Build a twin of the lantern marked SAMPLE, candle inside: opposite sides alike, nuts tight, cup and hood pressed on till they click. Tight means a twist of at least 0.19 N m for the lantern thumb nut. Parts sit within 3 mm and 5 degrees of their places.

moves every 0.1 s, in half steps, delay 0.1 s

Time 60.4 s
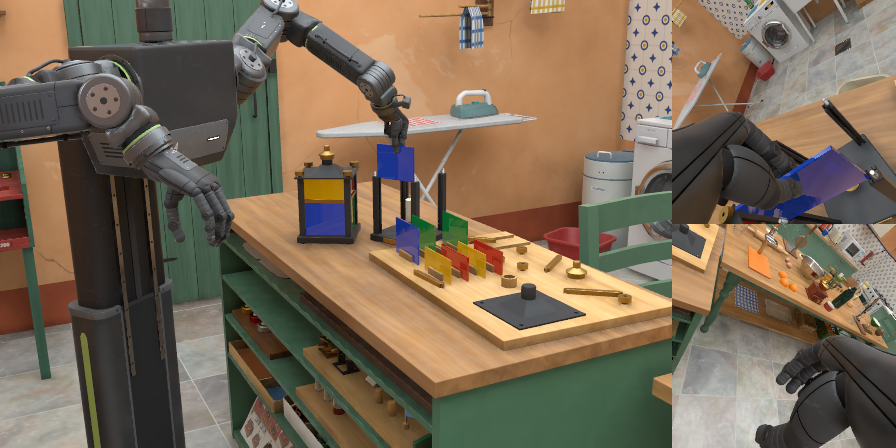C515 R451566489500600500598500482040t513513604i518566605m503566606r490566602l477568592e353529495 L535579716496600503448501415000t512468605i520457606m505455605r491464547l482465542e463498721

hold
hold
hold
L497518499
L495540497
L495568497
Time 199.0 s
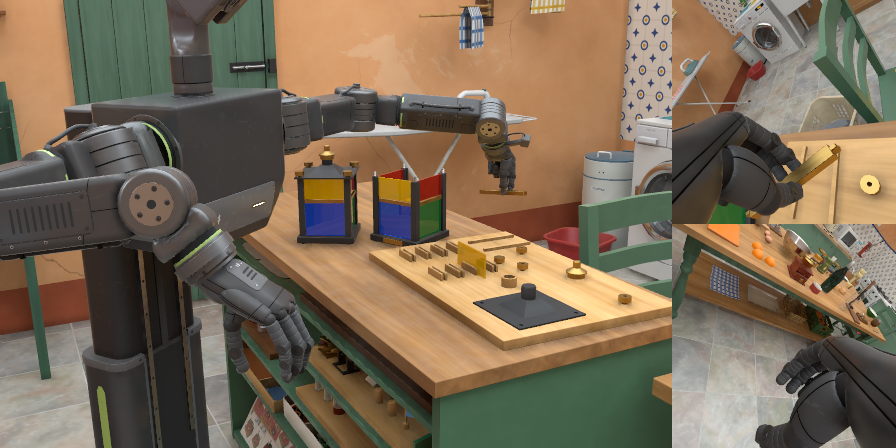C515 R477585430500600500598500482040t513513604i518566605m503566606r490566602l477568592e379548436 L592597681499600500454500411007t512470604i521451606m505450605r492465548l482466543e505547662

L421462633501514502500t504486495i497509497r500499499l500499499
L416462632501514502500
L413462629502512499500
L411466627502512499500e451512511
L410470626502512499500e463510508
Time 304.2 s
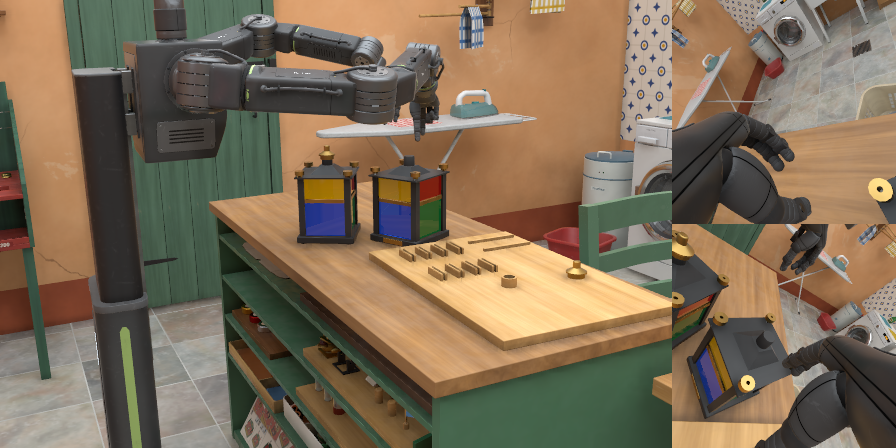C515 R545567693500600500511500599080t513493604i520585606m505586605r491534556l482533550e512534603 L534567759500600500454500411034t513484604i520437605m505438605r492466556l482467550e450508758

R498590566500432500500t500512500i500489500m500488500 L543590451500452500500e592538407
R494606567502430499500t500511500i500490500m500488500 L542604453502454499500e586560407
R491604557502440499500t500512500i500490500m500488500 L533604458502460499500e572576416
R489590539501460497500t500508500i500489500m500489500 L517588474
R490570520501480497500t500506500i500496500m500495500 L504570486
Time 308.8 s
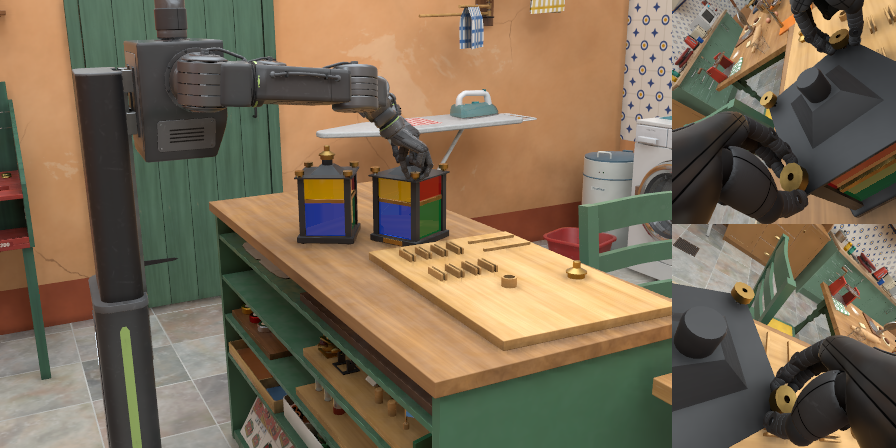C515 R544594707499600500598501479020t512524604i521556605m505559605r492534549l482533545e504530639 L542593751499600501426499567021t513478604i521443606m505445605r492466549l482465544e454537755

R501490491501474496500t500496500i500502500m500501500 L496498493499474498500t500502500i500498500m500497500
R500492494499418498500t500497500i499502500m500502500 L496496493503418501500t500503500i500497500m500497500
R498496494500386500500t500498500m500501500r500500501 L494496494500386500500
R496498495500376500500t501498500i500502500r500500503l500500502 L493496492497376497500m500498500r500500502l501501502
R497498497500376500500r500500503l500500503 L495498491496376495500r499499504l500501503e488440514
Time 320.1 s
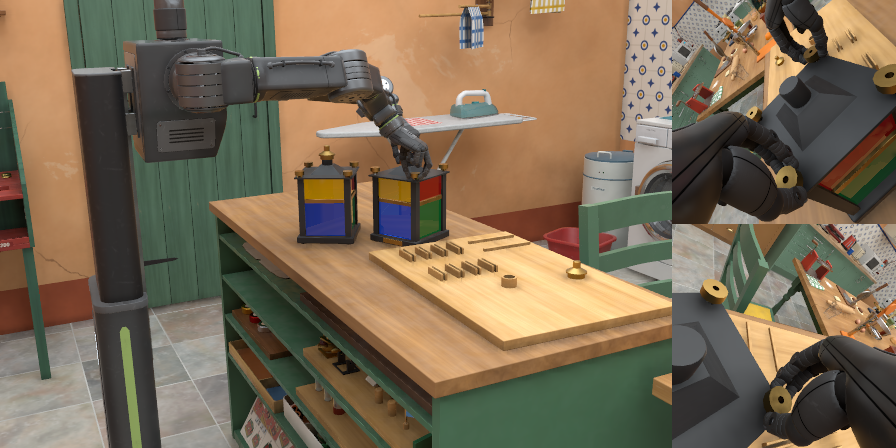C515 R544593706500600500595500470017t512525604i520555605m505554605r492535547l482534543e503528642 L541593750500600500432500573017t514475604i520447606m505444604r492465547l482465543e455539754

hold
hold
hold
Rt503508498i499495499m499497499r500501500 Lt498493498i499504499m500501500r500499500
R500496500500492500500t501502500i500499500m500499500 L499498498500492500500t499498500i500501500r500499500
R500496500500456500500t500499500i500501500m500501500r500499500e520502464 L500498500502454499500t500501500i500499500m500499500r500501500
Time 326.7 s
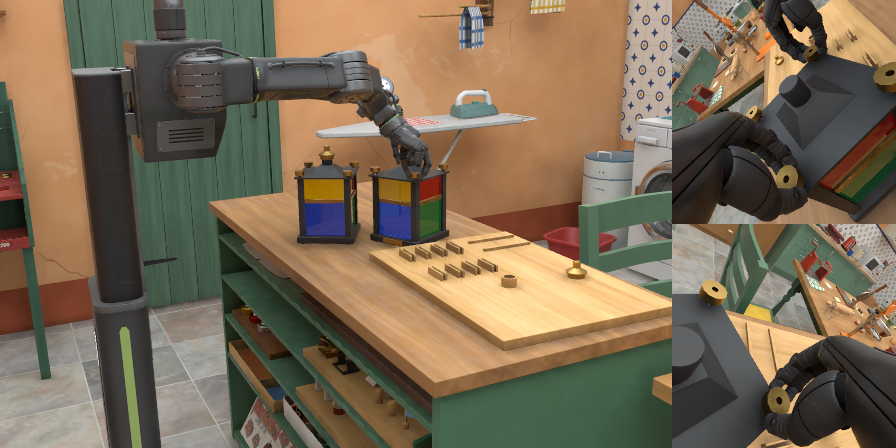C515 R544593706500600500595500470016t510525604i521554606m505553605r491535547l482534543e503528642 L542593750500600500432500574017t513476605i519447605m505445605r492465548l482466543e456537753

hold
hold
Rt503506499i499495499m500498499 Lt498495498i500502499m500502499
R501496502t499500500i501500500m500500501 L499498498t501500500i500499500m500500501
Rt500499500i500501500m500501500 Lt500501500m500499500
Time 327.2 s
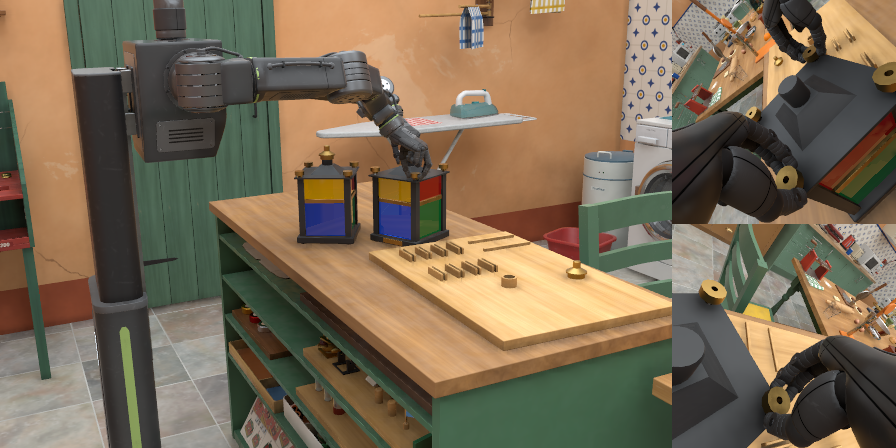C515 R544593706500600500595500470017t511524604i520555606m504553605r491536547l482535543e503528642 L542593750500600500433500574018t513477604i519447605m505445604r492465548l482466543e456537753

Rt501499500i500502500m500502500 Lt500501500i500498500m500498500
Rt501498500i500503500m500502499 Lt499501500i500498500m500497500
Rt501498500i500503500m500503500 Lt499502500i500497500m500497500
Rt501496500i500504500m500504500 Lt499503500i500497500
Rt501497500m500503500
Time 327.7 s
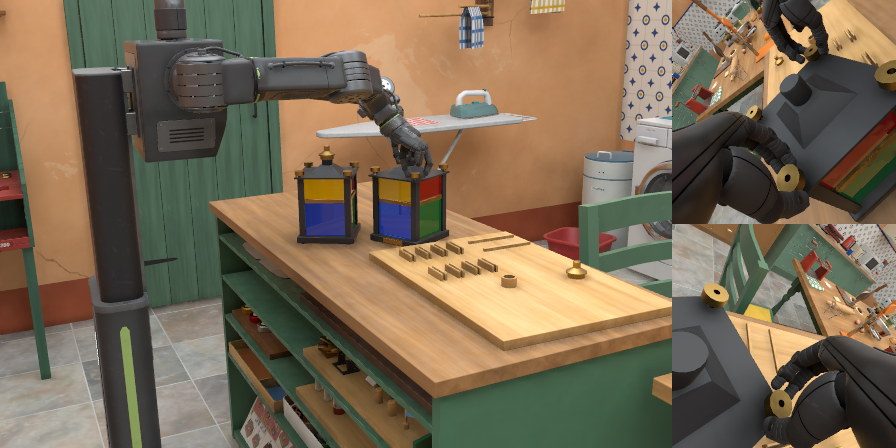C515 R545593707500600500595500470024t511521604i520558606m504557605r491536547l482535543e502528642 L542593750500600500432500574024t514479605i519443605m505442605r492465548l482466543e457537753

Rt501499500r500500501l500500501 Li500498500m500499500r500500502l500501502
Rt501500500r500499505l500498504 Li500498500r500499504l500501504
R499500496500478500500t501500500m501501500r500499504l500499503 L497498499500476500500m500499500r500501505
R499500496500436500500r500498504l501498504 L497498499500436500500r500500502
R499498496500400500500r500498503l501499503 L497496497500400500500r500500502l500500501
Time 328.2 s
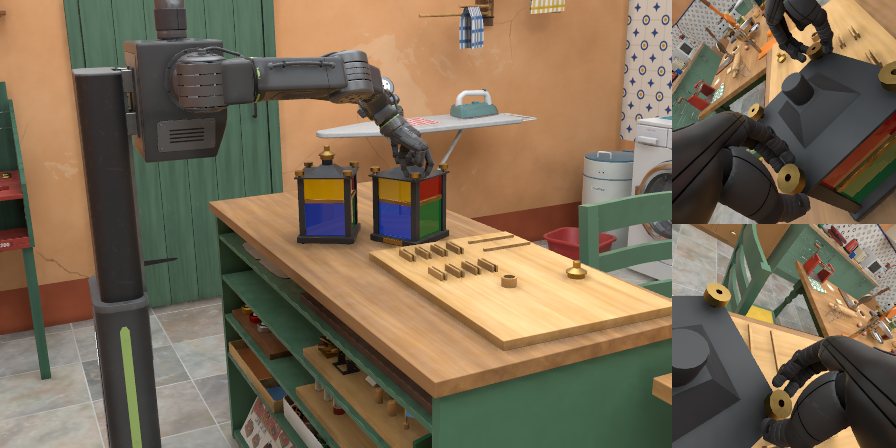C515 R545593707500600500597500475029t512519604i520561606m505560605r491535551l481534546e503528642 L542593751500600500428500569028t513481605i520440605m506441605r492466552l482467547e456537754

R497496497500382500500 L496496493499382498500r500500502l500500501
R496496495502378499500r500500502 L494494489499380496500
R496498495503376501500l500500501 L494496489497380497500r500500502l501500501
R498498494503372501500l500500501 L498496492497376497500r500500501l501500502e515468489
R499498496503370501500r500501501 L501496496499372496500e533484471
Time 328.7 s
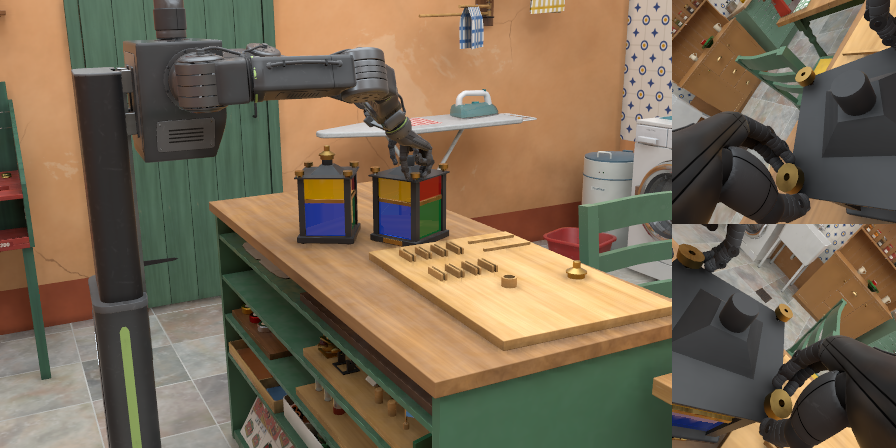C515 R545593706500600499585501553029t512519604i520561606m505560605r492533554l482533549e510526624 L541593750498600500400498497028t513481605i520440605m506440605r492466555l482467548e448527762

R501496497504372499500 L502496499501370496500
R502494499506376498500 L502494499503372497500e561498441
R502494499506376500500t500504500i500493499m500495500 L499494498504372499500t499494500i500504500m500504500
R502496499504372501500 L497496499504370499500e579504407
R498498501505378503500t500504500i500494500m500495500 L497496497503378501500i500504500m500504500
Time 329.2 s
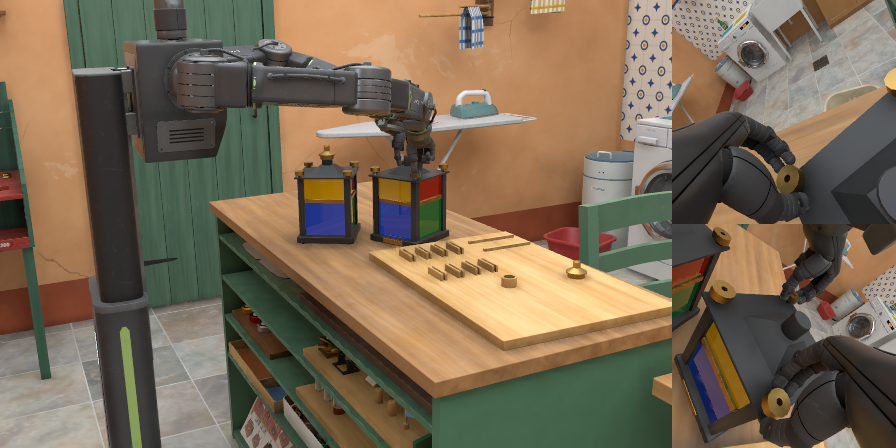C515 R545593706500600498505502600022t512522604i520556605m505557605r492534555l482533550e510536620 L542593750500600499446499416022t512478605i520443605m506443605r492466555l482467550e459525752

R494498500505410503500t500503500i499500500m500495500 L495496497503412501500t500500499i500504500m500504500
R492498501504458501500t501500500i499499500m499500500 L495496497503460501500t501498499i500502500m500502500
R493498498501524497500t501504499i499496499m500499499 L495498497503524501500t502493499
R493498498499578498500t501508498i500495499m500498499r500500497l500500498e524478425 L495498497500576500500t502488498i500502499m500502499r500500498l500500498e464480551
R492496496501610497500t501507498i500497499m500498499l501500498 L495498497500608500500
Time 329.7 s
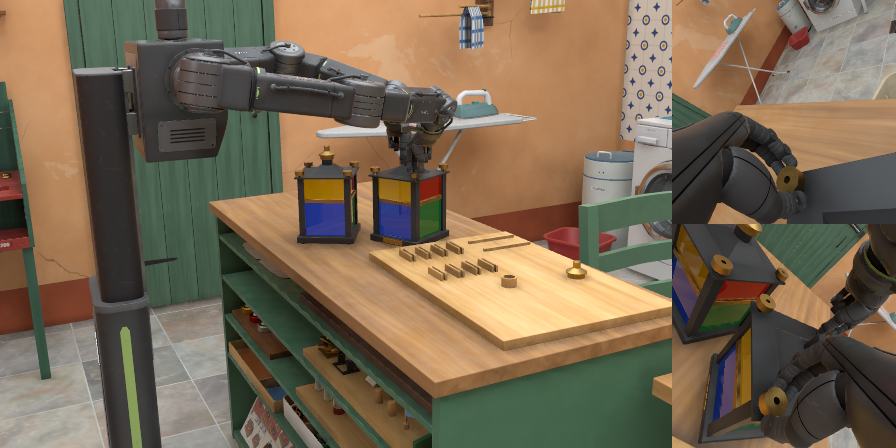C515 R546593707500600499478501598020t512522604i520556605m505554605r492534555l482533550e508540628 L542593750500600500470500405020t512478605i520445605m506445605r492466555l482467550e464526744

R491496499504622499500t502507499i499496499 L495498497498622501500t500489497i500503499m500504498r500500498
R491498499504622501500t503507498i499495498m500499499r500500498l501501498e510436480 L496500499498624501500t500489497i499504499r500500498l501500498
R492500501504622501500t503508498m500498499r500500498e501470504 L497500499498626501500i499505499m500506498r500500498
R494498502504624501500t504509498i499495499m500497499r500500498l500500498e496496527 L497498499499626498500r500500498l500500498
R496498501503626497500r500500498l500500498 L497498499499626498500r500500498l500500498
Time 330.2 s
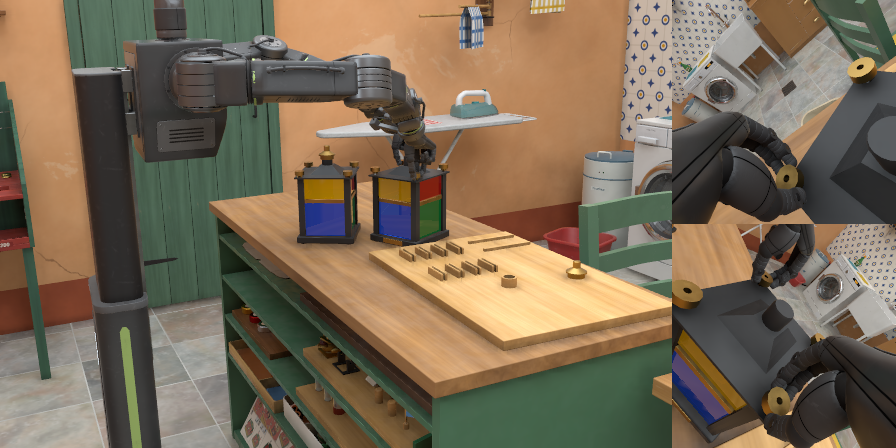C515 R545593706499600498557502582017t511524604i520555605m505553604r492534551l483534546e511529617 L542593750498600500409498458018t513475604i520445605m505444605r492466552l483467547e453522758

R497498503503624497500t505509498i499494499m500495499r500500498 L498498501499624496500
R497498503501622496500t504508498i500495499m500497499e475498586 L500496500499622496500t500492498i499504499m500505499r500500498
R497498503501626496500t501503500i500499500m500499500r500500501 L501496502497624497500t500497499i500501499m500502499r500499500
R498498501499630498500t500500499i500501500m500501500l500500501e453494620 L501498502497630497500t500501500i500499500m500499500r500500501l500500501
R496498501499610498500t501500500i500502500m500502500e450492613 L499500498494610496500m500498500
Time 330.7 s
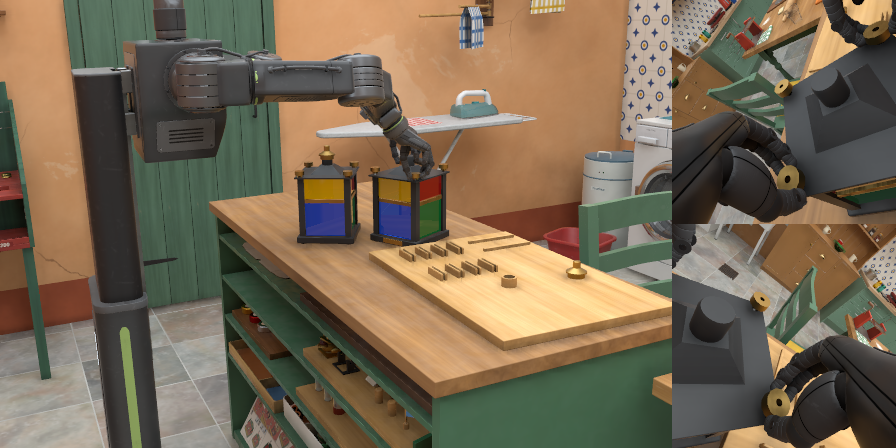C515 R545593706499600501600500509018t509523604i520554605m505553604r492534550l482534545e508529629 L542593750498600502409497541019t513477605i520445605m505445605r492466550l482467545e449531761

R498496501497570499500t502499500i500503500m500502500 L496500495494570496500t500501500i500499500m500497500
R497496499497506499500t502499500i500504500m500503500e493502511 L496500493497506497500t499502500i500498500m500497500
R496498495497444499500t501499500 L494498494500442500500t499503500i500497500m500497500
R496498493499400498500 L494496494503400501500t500502500m500499500
R496496493502382499500 L493494492499382498500t500502500i500499500m500499500r500500502l500500501
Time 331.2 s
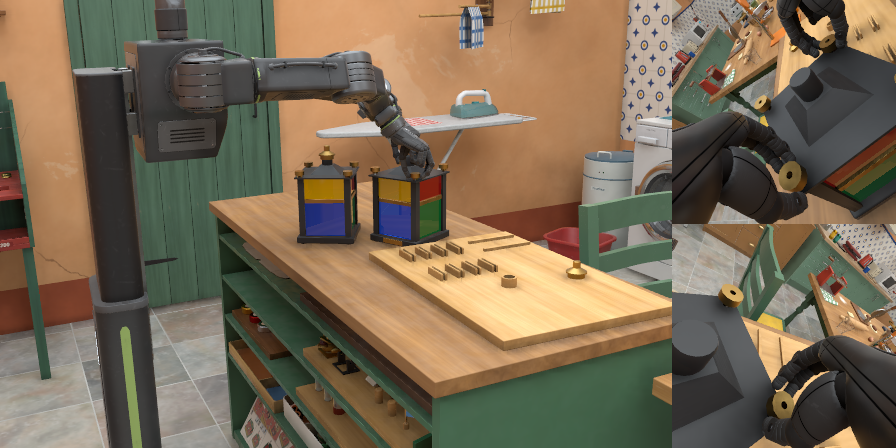C515 R545593707500600499600500497025t511520604i520559605m505557604r492534550l482534546e506528635 L542593751498600501414498551027t512480605i520441605m505440605r492466551l482467546e451535759

R498496494502378499500 L494496489499380496500r500500503l500501502
R498496494502376499500m500501500r500500501l500500501e526494418 L497498490497380497500
R499498496502372499500t501499500i500501500m500502500r500500502l500499502 L498498492497376497500l500501502
R499496496502370499500r500500504l500499503 L501496496499372496500r500500502e536486469
R501494497502372499500l500500503 L502494499501370496500t501501500
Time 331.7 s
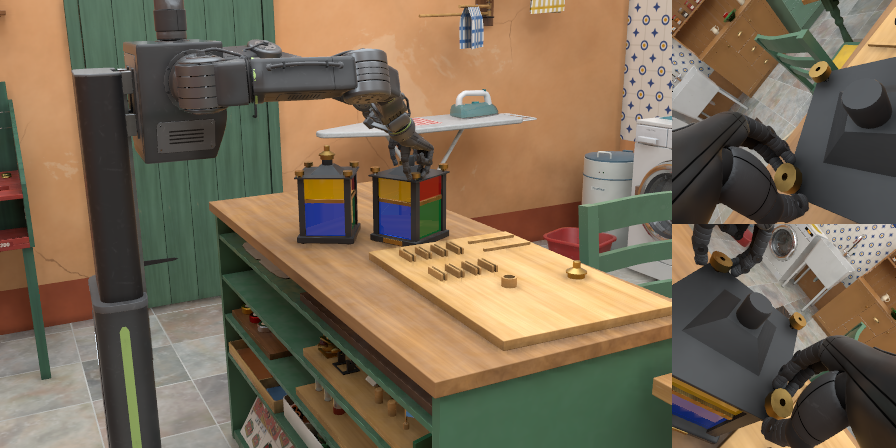C515 R544593706500600499573501568026t511520604i520559605m505558604r492534552l482533547e511527621 L541593750498600499402498478028t512481605i520440605m505440605r492466554l482468548e449525762

R504492499504374499500t501500501m500501501r500500503 L502494499503372497500t501499500l500499501e561506441
R504494499504374501500t501504501i500496500m500497501 L499496498504370499500t500494500i500505500m500505500e570504423
R502496499504368501500 L497498499503366501500t500494500e580506403
R497498499505380503500t500506500i500496500m500495500 L497498497503380501500t500495500i500505500m500505500
R492498501507416502500i500495500m500495500 L496498495503416501500t500499500
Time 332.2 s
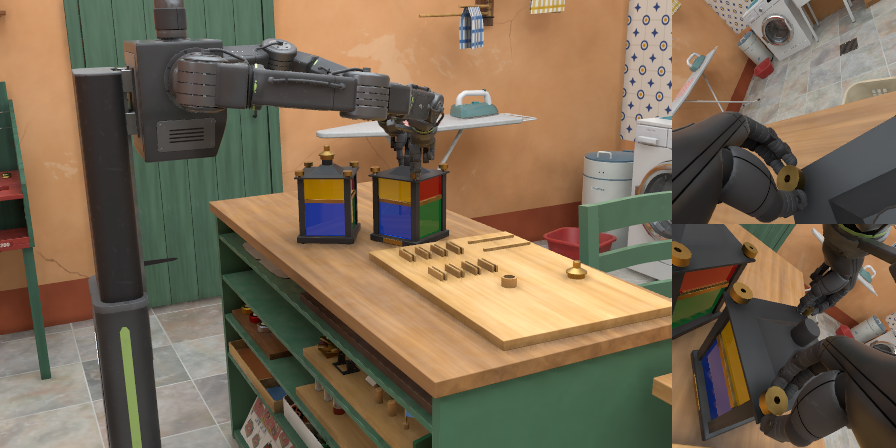C515 R546593706501600498493502600021t513523605i520557605m505557605r492534555l482533550e510536620 L542593750500600499457499410021t512477605i520444605m505444605r492466555l482467550e459524751

R491500499504472501500t500504499i500498500m500499500 L494498496503472501500t501495498
R493498498502538499500t501508498i500497499m500498499r500500498l501500499 L494498496503538501500t502490497i499503499m500503498r499500498l501500498
R495498497499590498500t502514496i499496499m500497498l501500498 L495498497500588500500t503487496i499504498m500505497
R493498498502616499500t502512496i499496498r500500497e525448427 L495498497500616500500i499505498r500500497e442478573
R492496501504622499500t503512496i499493498m500496498l500500498 L495496497498624501500t501489497i499506498m500506498l500500498
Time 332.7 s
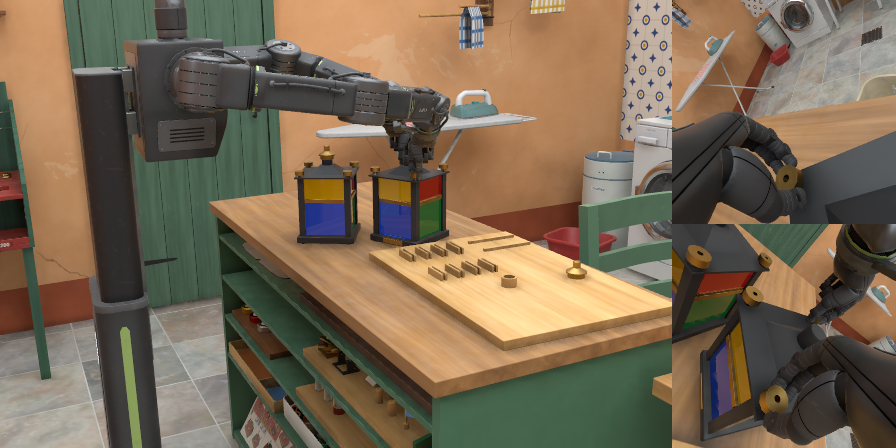C515 R546593706501600498498502600016t511526604i520556605m505553604r492534554l482533548e509538623 L542593750500600500453500412018t513476604i520445605m505444605r491466554l482467548e462525748

R490498501504622501500m500496499r500500498l500500498 L496498499500626500500r500500498
R492496501504624501500r500500498 L496496499497626499500r500500498l500500498
R492496501504626499500t506512497r500500498l500500498e494508527 L496496499497626499500e465512536
R494496502503624497500e489530545 L496496499497624499500t500489497r500500498l501499498
R496496501503624497500t507512497r500500498l500501498 L498496501499620496500
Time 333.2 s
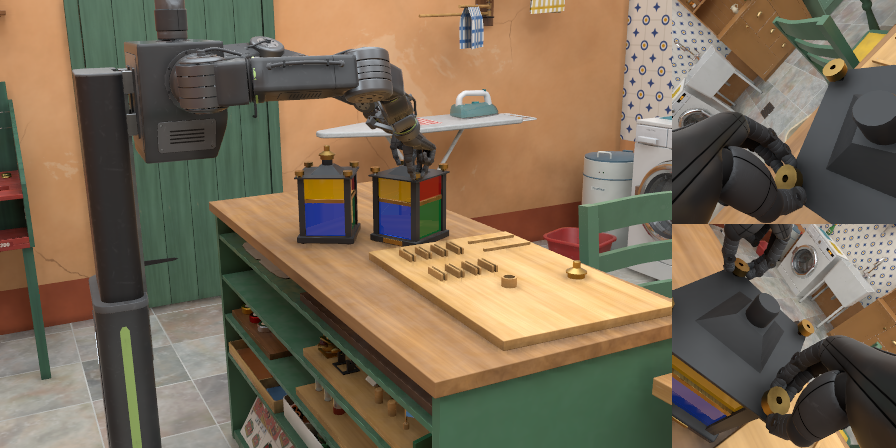C515 R545593706499600499574501567016t509525604i520555605m505553605r492534551l482533545e511526619 L542593750498600500402498480017t513475604i520446605m505444605r492466551l482467545e450523760

R497496503501624497500e473514586 L500494500498620494500i500504499r500500498l500499498
R497496505499628498500e460502612 L499496504497626497500
R497498505499628498500t507513497r500501498l500501499e449492628 L501496504497628497500t497490497i500502500r500499498
R499496504499598498500 L500498500494600496500
R499496504499558496500
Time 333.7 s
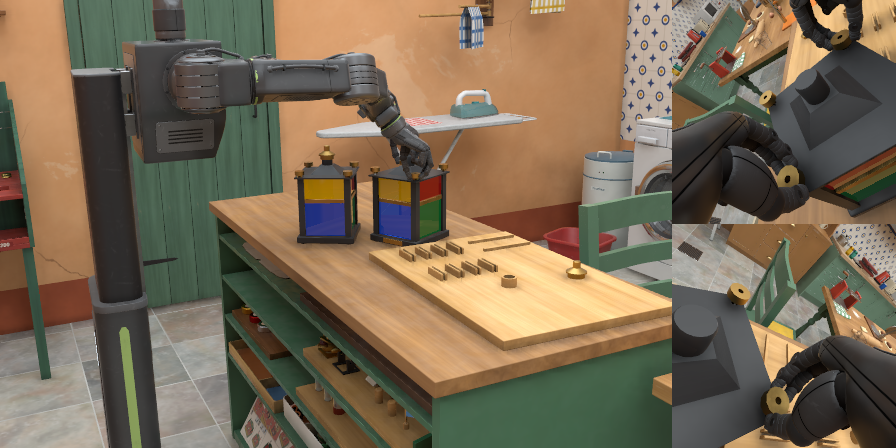C515 R545593706499600501599501487016t510525604i520554605m505552605r492534548l482535544e506529634 L542593750498600502421497561016t516475604i520446605m506445605r492466548l482466543e452534758

hold
Rt508513496r499501499 L499498496498508501500t494490497i499504499r499499499l500499499
hold
L499498498
hold
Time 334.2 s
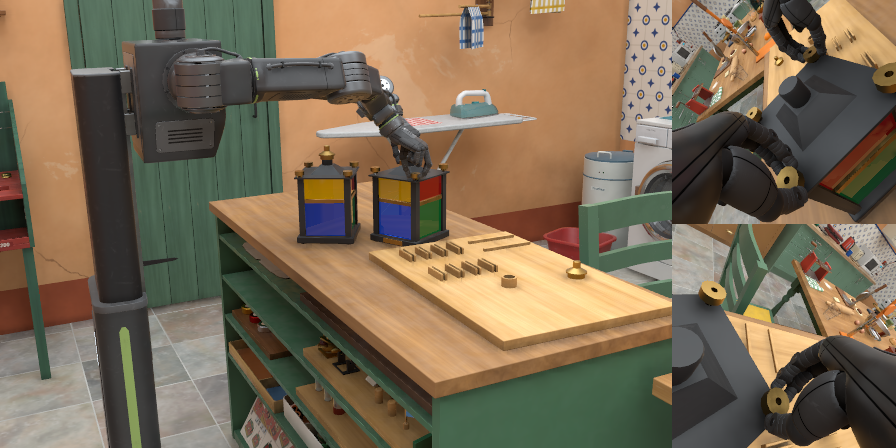C515 R545593706501600500595499470016t510525604i520554605m505553605r491535547l482535543e502529642 L541593750500600500432500574016t514476604i520447605m506445605r491465547l482465542e457537753

hold
Rt505507498i499497499m500498499 L500500500t497494498i500501499m500503499
R499500503501494502500t500501500i500499500m500499500 L500500500498492501500t500499500i500501500m500501500
R499500503499460503500t500499500i500501500m500501500 L503500501500458500500t500501500i500499500m500499500
R499500503498420501500t500499500i500502500m500502500 L501500502500418500500t499501500i500498500m500498500
R497500499500392500500t501499500i500503500m500502500 L497500499500392500500t499501500i500498500m500497500
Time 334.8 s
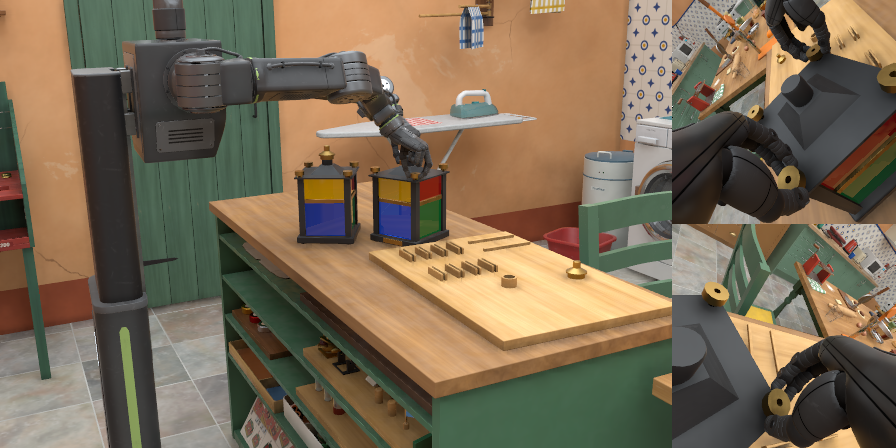C515 R545593707500600500598500480019t509522604i520555605m505554605r491535547l482535543e505528638 L542593751499600501425499566020t515478605i520445605m506445605r491465547l482465542e453536757

R497498497500384500500t501498500i500503500m500502500 L494498494497384497500t499502500i499499500m500497500
R498496492502382499500t502496500i500504500m500504500r500499502l500500501 L493498490496384495500t500503500i499498500
R498496492503380501500t502496500i500502500m500504500r500499505l500498504 L494498489497384497500
R498498494503378501500t502498500r500499504l500499503 L498496492497380497500i500499500m500499500e525464479
R501498497503376501500t501500500i500501500l501499504 L501496496499376498500i500499500r500500501l500500501e536488468
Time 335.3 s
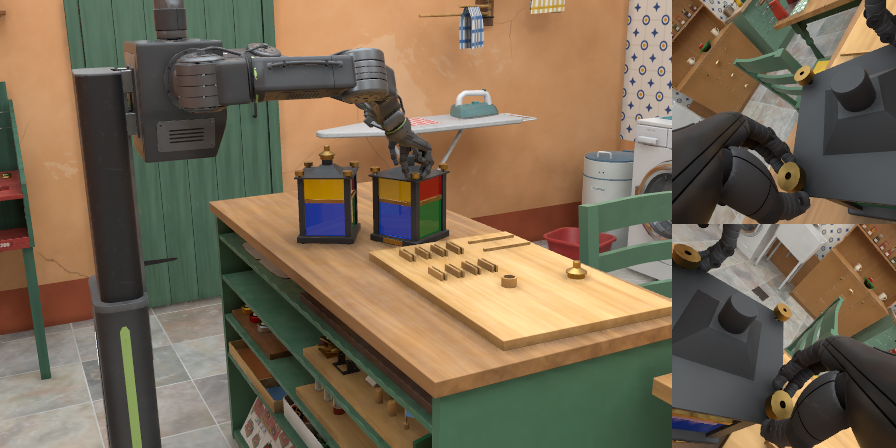C515 R545593707500600499587500550028t511518605i520559605m505559605r491534549l482535544e510527623 L542593751499600500400499500026t514480605i519442605m506442605r491465547l482465542e448526762

R504496499502376499500t501501500r500500502l501499503 L500496500501374497500t499500500r500500503l500501503
R504494499504376499500t501502500i501500500m500499500r500500504l501499503 L501494502503374497500t498498500i501500500r500501507l501502507
R501496497504374499500t501506500i500496500m500495500 L500496500503372497500t499495500i501504500m500504500r500501508l501502507e572508422
R501496497504372501500 L499498498502368499500t499495500
R497498499505384503500t500505500i500496500m500495500 L497496497503382501500t500495500i500505500m500504500e574516403
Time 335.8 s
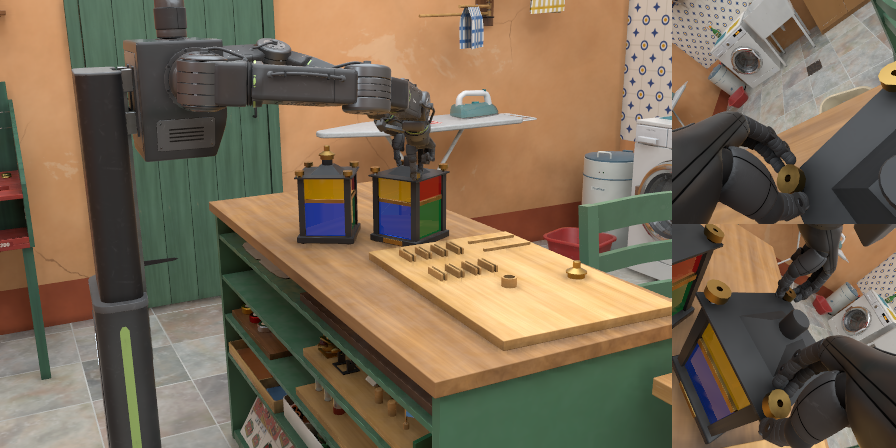C515 R545593706501600498510502599023t513521605i520558605m505557605r491534555l482533550e510537621 L542593751500600499442499419023t513479605i520443605m506443605r491466554l482467549e460525751

R494498500505420503500t499500500i500496500m500496500 L494498496503418501500t500500499m500504500
R492500501504472501500t500502499i500498499m500499499 L494498496503472501500t502495499i499501500m499501500r500500499l500500499
R494498500501538497500t501508498i499497499m500498499r500500499l500500499 L495498497501536502500t502490497i499502499m499502499r500500498l500500498
R495498497499586498500t501510498r500500497l500500498e526472424 L495498497501586502500t502486496i499504498m499503498
R492496496502614499500t501508498i500499500 L495498497500614500500t501489497r500500498l501500498
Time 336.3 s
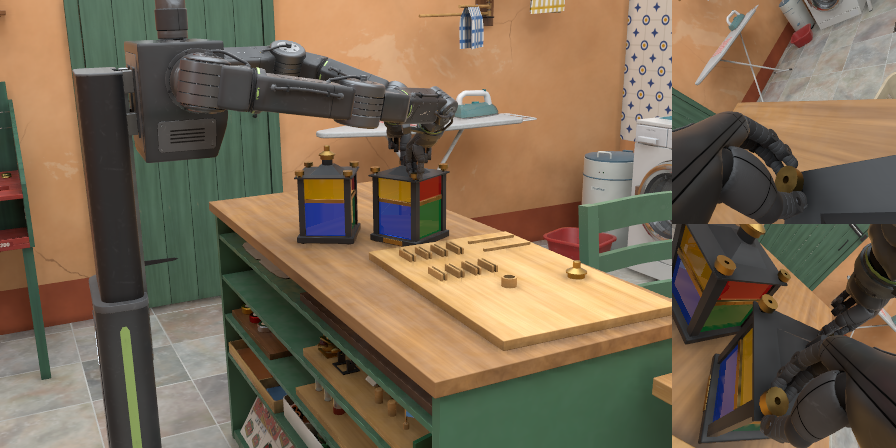C515 R546593707500600499481501598019t512523604i520556605m505553605r491534555l482533549e509539623 L542593750500600500468500405019t512477604i520446605m505445605r491466554l482467549e462524747

R491496499504620501500t502508498i500497499m500499499l501500498 L495498497500622500500t500489498m500504499r500500498l501500498
R489498499504622501500t504508498i499496499m500498499r500500498l501501498e507446481 L496498499498624501500r500500498e440492561
R492498501504622501500t504509498i499495499m500497499r500500498e501476508 L496498499498626501500i499505499r500500498l500500498
R494498502504626499500t505510497r500500498l500500498e494500527 L496498501497626499500m501504498r500500498l500500498
R495496504503624497500m500496498r500500498l500500498 L498498501499624496500
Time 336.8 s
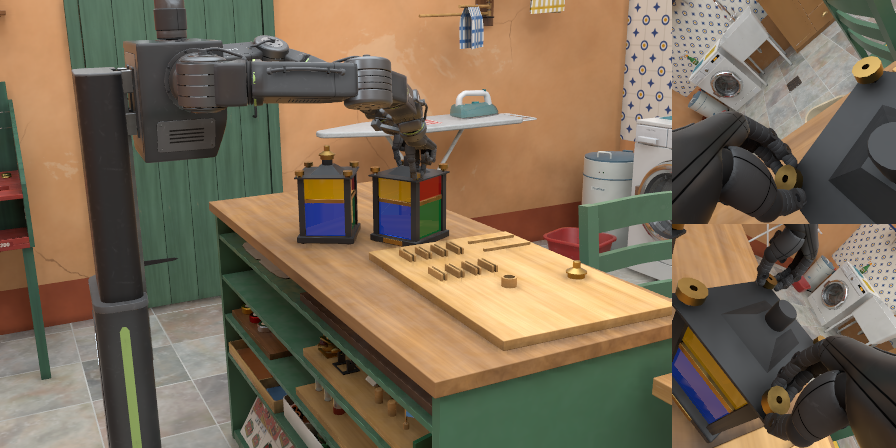C515 R545593706499600499553502585017t511525604i519556605m505553604r492534551l483534546e512529617 L542593750499600500412499453018t512476604i520446605m505445605r491466552l482467547e452522758

R497496503503624495500r500500498 L499498503499622496500t499491497r500500498l500499498
R497496503501622496500t504507499i500497499m500497499e475502592 L501496502499620496500t500493498i500504499m500504499l500500499
R497498503499624498500t501502500i500499500m500499500r500500501l500500501e464496610 L501496504497624497500t500498500i500501500m500501500r500500501l500500501
R497498503497626499500t501500500i500501500m500501500e450492625 L501496502497628497500t501500500i500499500m500499500
R497496503497602499500t501500499i500502500m500502500e451490608 L497498499494604496500t500501500i500498500m500498500r500500501
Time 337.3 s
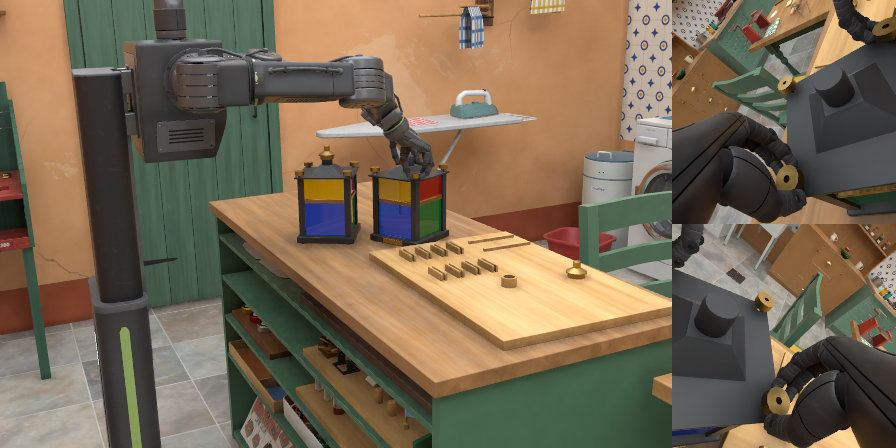C515 R545593706499600501600501506018t510523604i520555605m505553604r492534550l482533545e506529634 L542593751498600502410497544019t512477605i520445605m505445605r492466550l482467545e452534759

Rt501499500i500503500m500502500 Lt500501499i499499499m500497500
R497496499499500496500t501499500i500504500m500502500e497504505 L496500493497500499500t499502500i499499500m500496501
R497496497499442498500t501498500m500502500e525508446 L494498496500440500500t500503500i500497500m500497500
R498496494499400498500i500501500m500502500 L494496494500398500500m500499500
R498496494500384500500t500499500m500501500 L493494492499382498500i500499500
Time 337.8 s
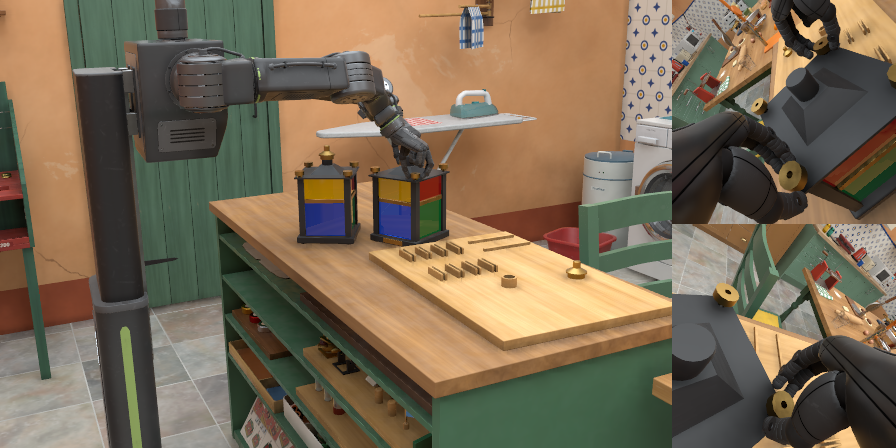C515 R545593707500600500599500483024t510521604i520559605m505557605r492534550l482533546e504529638 L542593751499600501423499564025t512479604i519441605m505441605r492466551l482467546e454536756

R498496494500380500500m500502500r500500501 L495496491497382497500t500502500r500500502l500500501
R499496496502376499500t500499500l500500501e524498419 L497496490497380497500t500501500m500499500r500500503l501501502e499454504
R501498496503372501500t501499500r500500502 L498498494497376497500r500500504l501501503
R501498497503370501500i500501500m500501500l500500502 L501496496501372496500r500500502
R501496497504372499500t501499500r500500502l500500502 L502494499503370495500r500500502
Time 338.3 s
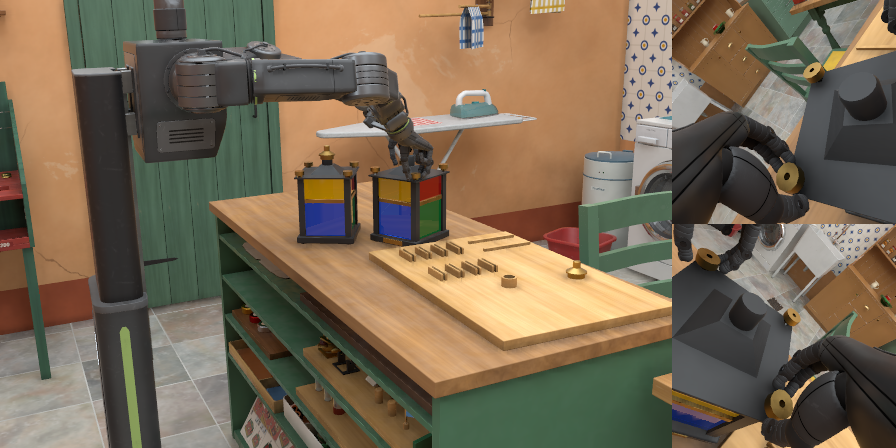C515 R545593707499600498573502569027t511519604i520559605m505559605r492534552l482533547e511529619 L541594750498600499403498478028t512481604i520440605m505440605r492466554l482468549e450525761

R503494497506376498500t501500501m500501501r500500503l501499503 L502494499503372497500t500499500l500499501e564498437
R503494497506374498500t501504500i500497500m500496500r500500503 L499496498501372497500t500495500i500505500m500504500
R503496497504372501500t501505500m500496500 L499496498502370499500e579506405
R500498500505380503500t501505500i500497501m500495500 L497498497503380501500t500495500i500505500m500504500
R494500500505416503500t500504500i500497500m500496500 L496496495503416501500t501501500i500504500m500504500
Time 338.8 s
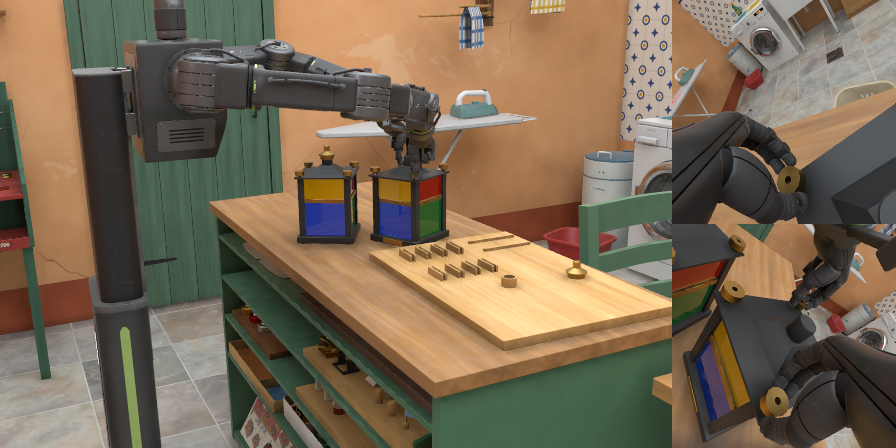C515 R546593706501600498494502600022t513522604i520557605m505556605r492534555l482532550e509539624 L542593751501600499456499410022t512479605i520445605m505443605r492466556l482467550e462525747

R492500501504466501500t500501500i501500500m500498500 L494498496503466501500t501498499i501500500m500499500
R494498500501532497500t500504499i500498499 L495498497501530502500t502493498i500501499m500501499r500500499
R495498497499582498500t501509498i499497499m500498499r500500498l500500498e524478423 L495498497501582502500t501489498i500503499m500502499r500500497l500500498e460480553
R493496498500612500500t501512497i499495499m500496498 L496498499500612500500i499504499m500504499
R489496499504620501500r500500497l501500498 L494498500500622500500t500491498m500504499
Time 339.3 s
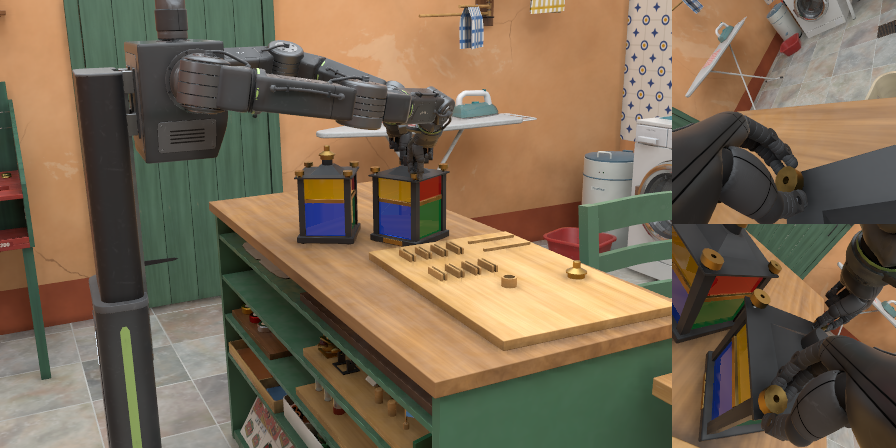C515 R546593706501600498495502600017t512525604i520556605m505553604r492534554l482532549e510537620 L543593750500600500455500411018t513477604i520447605m505444605r492466554l482467549e460524750

R489498499504622501500t503510497i499493498m500497499l501500498e510442480 L492498501498624501500t498490497i499503499m500505498r500500498l501500498
R490498503504622501500t504510497i499492498m500497499r500500498e502478499 L492498502497624499500r500500498
R492496502504624499500r500500498l500500498 L494498502497626499500t497490497i500504499m500506498r500500498l501500498e455512542
R493496504503626497500t506510497r500500498l500500498 L495498504499626496500r500500498l500500498
R496494506501624497500 L497496503499622496500t496491497r500500498
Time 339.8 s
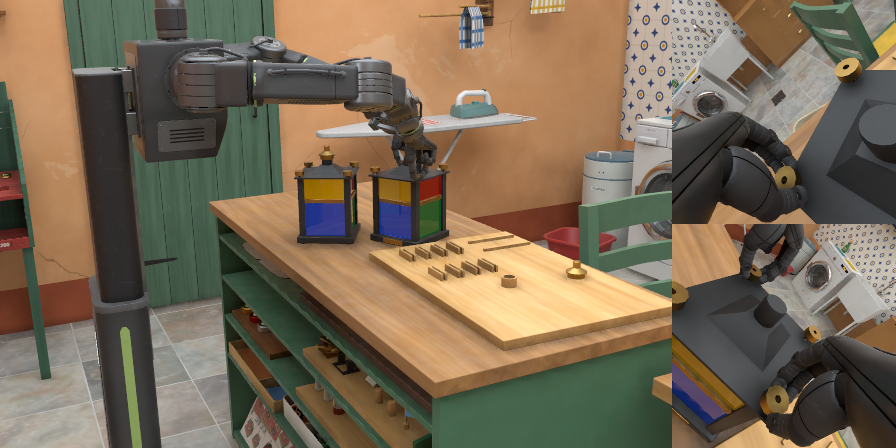C515 R545593706499600499566501575015t509526604i520555605m505552604r492533551l483533546e511531617 L542593750498600500405498468016t514475604i520448605m505445604r492466551l483467546e451523760

R496496506501622497500r500500498l500501498e476502588 L499496504499620496500
R496496506499624498500e464486610 L500496506499624496500r500499498l500499498
R496496508499628498500t508512497i499495499r500501498e450488625 L502496506497628497500
R496496508497606497500e448486611 L501496504494608496500
R496496508497568497500 L500498500492568496500
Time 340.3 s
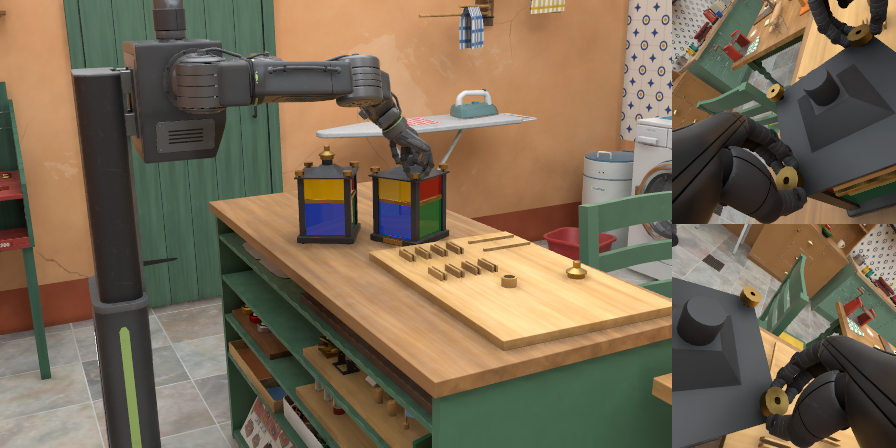C515 R545593706499600501600501499015t509525604i520554605m505551604r492534549l482533544e507529633 L542593750498600502414497550017t513476604i520448605m506445604r492466548l482466544e451534759

Lr500499499l500499499
R497498505500512500500t510512497r499501499l500501499 L499498498497512499500
hold
hold
L500498500
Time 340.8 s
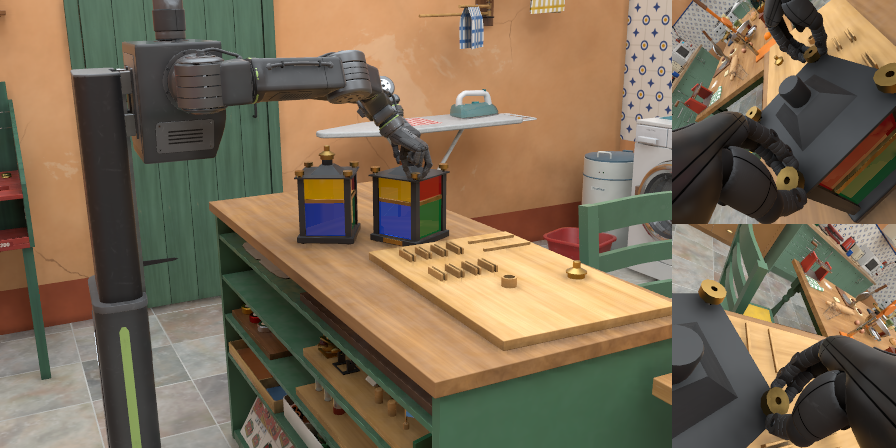C515 R545593706501600500595499470016t510525604i520555605m505552604r491535547l482534543e502528642 L542593750499600500432500574017t513476604i520448605m506446604r492465547l482465542e457538752

Lt496489497r499499500
Rt504506498i500497499m500498499 Lt498494499i500502500m500502500r500499500
Rt499500500i501500500m500499500 L501500502t501500500i500499500m500501500r500501500
R499500504500478500500t500499500i500501500m500501500 L501500504500478500500t500501500m500499500r500501500
R499500504500438500500t501499500i500502500m500502500 L501502504500438500500t499501500i500498500m500498500
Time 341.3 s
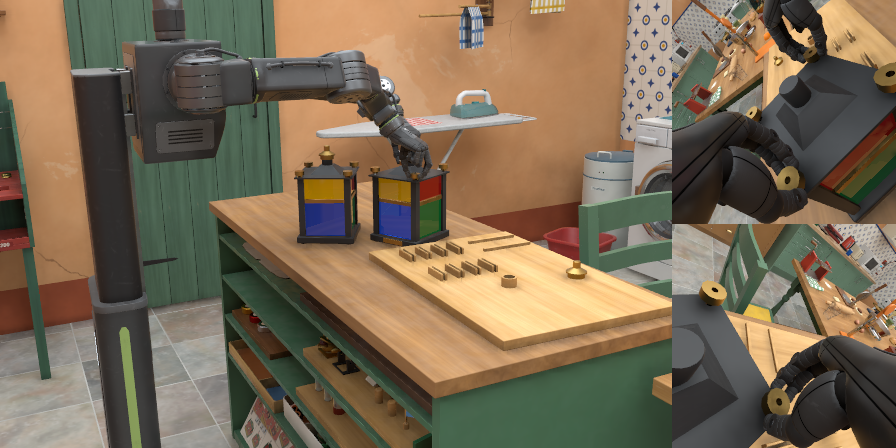C515 R545593706501600500595499470018t510523604i520555605m505553605r491535547l482535543e502528642 L542593750499600500432500574019t514477604i521447605m506445605r492465547l482465542e457538752

R496500501498404501500t501499500i499503500m500502500 L498500501502402499500t499502500i500498500m500497500
R495498497500384500500t501499500i500504500m500502500 L494498496499384496500t499502500i499499500m500497500
R494496494500380500500t501498500m500503500 L493494492498380494500i499499500
R496496493501378502500 L493496490496380495500i500499500
R498496492501374502500r500500501l500500501 L497496490497378497500i500500499e514466491
